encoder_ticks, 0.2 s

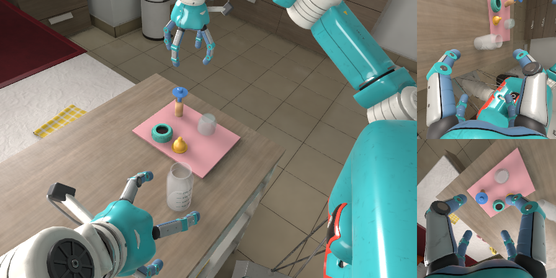R joints 115 59 -84 66 111 -103 -48, 567 -287 229, 0 0 -100, 16 99 0, 88, tips 0 -52 123, 50 0 123, 0 50 123, -50 0 123. L joints 111 75 -86 104 -34 61 -24, 453 137 210, -8 -69 -72, 44 -67 60, 114, tips 0 64 124, 64 0 124, 0 -64 124, -64 0 124. Torso joints 251. Base. Camera 354 313 611, 14 -67 -73, -94 -32 12
3361,2715,1095,2799,3307,878,1505,88,0,-52,123,50,0,123,0,50,123,-50,0,123,3311,2902,1070,3230,1662,2738,1776,114,0,64,124,64,0,124,0,-64,124,-64,0,124,251,0,0,2048

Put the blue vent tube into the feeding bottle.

3344,2712,1090,2798,3300,897,1515,80,0,-46,123,45,0,123,0,45,123,-45,0,123,3253,2908,1061,3273,1704,2620,1746,114,0,65,123,66,0,123,0,-66,123,-66,0,123,251,0,0,2048
